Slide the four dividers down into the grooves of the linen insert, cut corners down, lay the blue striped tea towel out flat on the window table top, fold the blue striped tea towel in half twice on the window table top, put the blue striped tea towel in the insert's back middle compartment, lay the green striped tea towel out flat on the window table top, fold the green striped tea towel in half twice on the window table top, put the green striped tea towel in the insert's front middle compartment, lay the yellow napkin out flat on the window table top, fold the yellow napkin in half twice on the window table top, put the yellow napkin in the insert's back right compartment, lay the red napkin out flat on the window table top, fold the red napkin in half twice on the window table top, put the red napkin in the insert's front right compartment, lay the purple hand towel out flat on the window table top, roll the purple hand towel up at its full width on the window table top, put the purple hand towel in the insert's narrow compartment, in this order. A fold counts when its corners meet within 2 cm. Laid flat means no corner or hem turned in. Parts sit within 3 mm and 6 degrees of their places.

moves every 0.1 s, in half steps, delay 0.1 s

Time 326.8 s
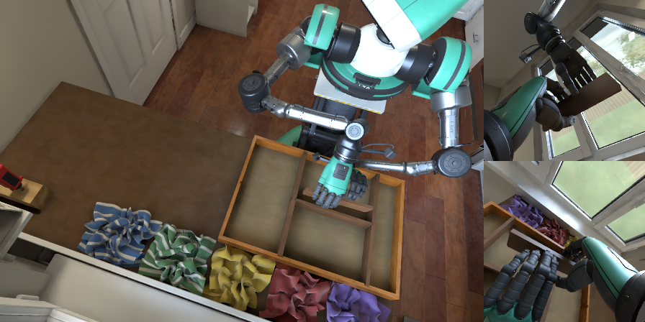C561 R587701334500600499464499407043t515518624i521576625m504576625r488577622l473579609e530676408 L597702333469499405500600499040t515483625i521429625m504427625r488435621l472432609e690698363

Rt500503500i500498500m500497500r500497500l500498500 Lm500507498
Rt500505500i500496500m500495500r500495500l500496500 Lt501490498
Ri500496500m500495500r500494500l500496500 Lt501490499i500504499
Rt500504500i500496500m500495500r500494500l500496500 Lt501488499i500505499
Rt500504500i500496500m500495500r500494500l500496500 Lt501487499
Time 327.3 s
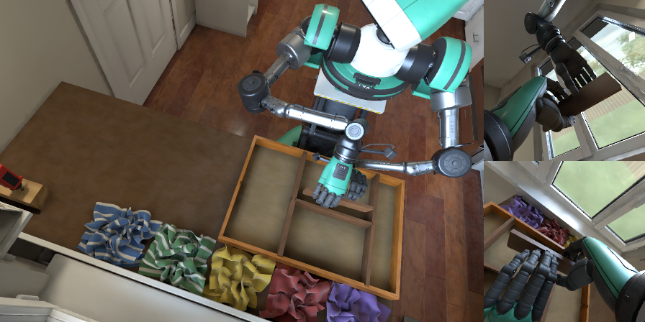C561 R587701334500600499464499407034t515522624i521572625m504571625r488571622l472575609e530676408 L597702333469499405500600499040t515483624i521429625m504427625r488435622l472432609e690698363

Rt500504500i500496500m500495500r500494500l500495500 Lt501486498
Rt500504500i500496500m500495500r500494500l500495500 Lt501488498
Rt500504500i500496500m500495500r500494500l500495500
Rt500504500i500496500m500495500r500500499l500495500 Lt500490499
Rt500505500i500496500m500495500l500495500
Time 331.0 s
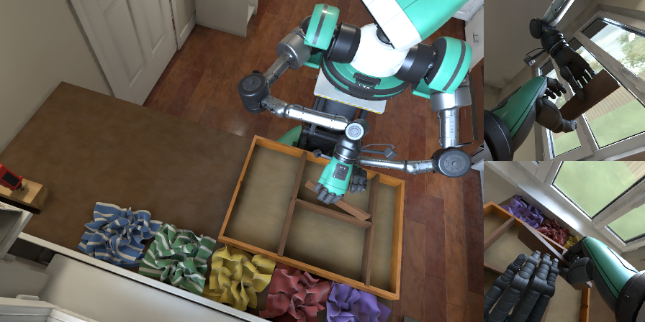C561 R587701334500600499464499407003t516538624i519557625m504554625r488556620l473551608e530676408 L599702338469499405500600499066t515494625i521413626m504412626r488412622l473410609e692700364

L509500527e514520516
L503500511
hold
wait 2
Rt500528487m501488494
R493498504
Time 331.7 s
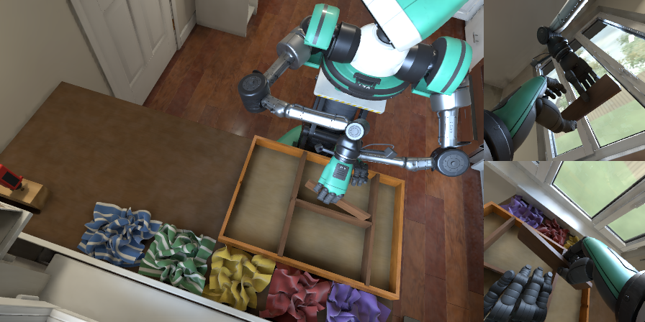C561 R587701334500600499464499407003t516538624i519557625m504554625r488556620l473551608e530676408 L600702342469499405500600499066t515494625i521413626m504412626r488412622l473410609e695704368

R479500507 L502498501
R461500512500498500500
R445500520 L502498499502500499500
R432500527501496502500 L504500499
R425500531 L504500499502500499500
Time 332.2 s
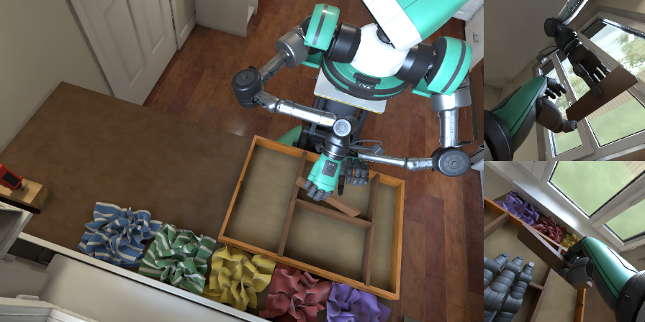C561 R578701337500600499465499406003t515538624i519557625m505554626r488556620l473551608e525677413 L601702342469501405501600500066t515494625i521413626m504412626r488412622l473410609e696704367

R418502531500496500500 L504498499505500497500
R416504532500494500500 L505496495509502496500
R421510530502494501500e458492573 L506498493516502494500
R434514527502496501500 L509498492523502492500
R448518523500496500500 L509498490528502489500
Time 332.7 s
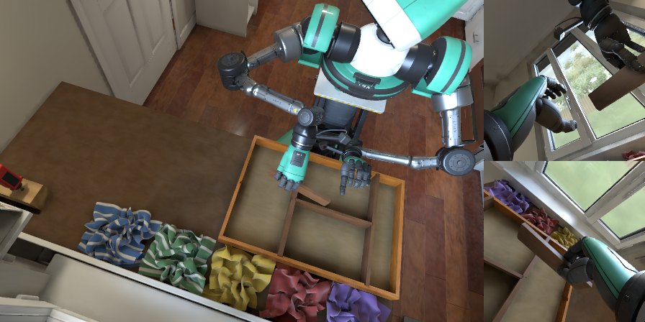C561 R557702344499600500469500405003t515538624i519557625m505554626r488556620l473551608e513677431 L602702341468510406504599509066t515494625i521413626m504412626r488412622l473410609e699703367

R461518520500496500500 L507498490532504488500
R470516517500496500500 L507498490535504487500e524480494
R477516516500496500500 L507498490535504487500e523476492
R479520515500496500500 L508498488533504486500
R481522515500496500500 L506498487532504488500
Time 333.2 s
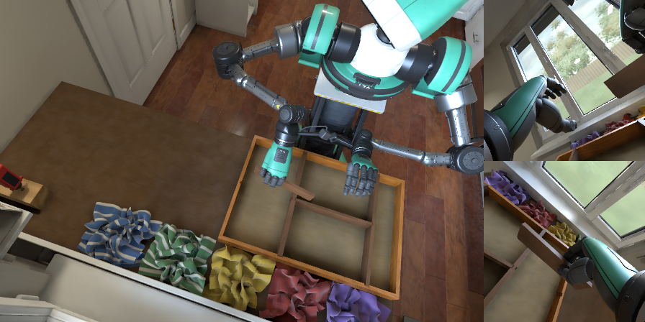C561 R548707349499600500473499404003t515538624i519557625m505554626r488556620l473551608e509676443 L604703338468541414516591538066t515494625i521413626m504412626r488412622l473410609e705699367

R481522515500496500500 L505498489533506486500
R482522513500496500500 L503500490533508486500
R484522512500496500500t499528487i501483493 L498502491532508484500
R486522513500496500500 L496504493530510483500e509470490
R488520511 L493504494528514483500
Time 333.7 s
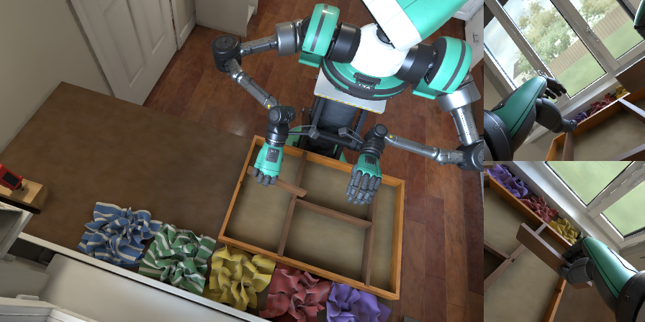C561 R544713353499600500476499403003t516538624i522557625m505554626r488556620l473551609e507676450 L604705336471567432530574560066t515494625i521413626m504412626r488412622l473410609e710693366

R489518509500498500500i497487494m500487493 L493506496528516483500
R491518508500498500500 L490508497526518480500
R494518507500498500500 L487510501524520480500
R496518507500498500500 L485512502524520482500
R496518505500498500500i499485494l501499500 L485512500522520481500
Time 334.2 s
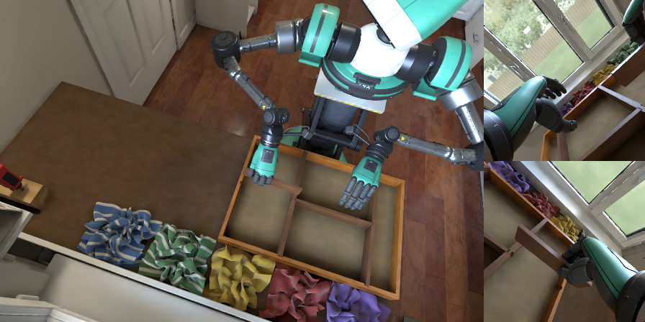C561 R541718355499600500478499402003t515537624i521556625m504554625r488556620l473552609e507676454 L602708336475585454551552569066t515494625i521413626m504412626r488412622l473410609e712686363

R496518505500498500500 L485512500522522481500
R497518503500498500500 L485510500522522481500
R497518503500498500500 L485510500524522482500e487472486
R497520503500498500500 L485510500524522482500
R497522503500498500500 L485512500522520481500
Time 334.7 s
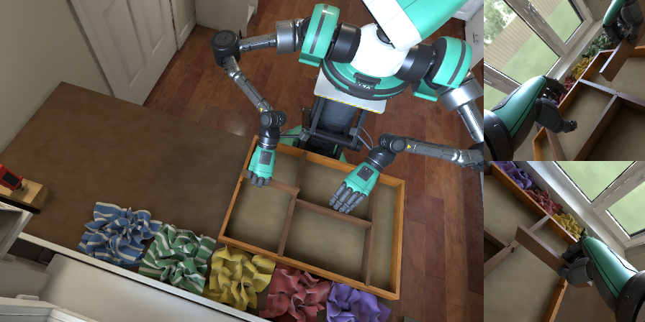C561 R540723356499600500480499402003t515537624i521556625m504554625r488556620l473551609e507676456 L598712337484596476571528565066t515494625i521413626m504412626r488412622l473410609e709680360

R498520501500498500500 L485510502522520481500
R498516501 L484510504521520483500
R497514503500498500500 L487506502518518487500
R497512503 L491506502513514489500
R499508502 L494504500509510492500
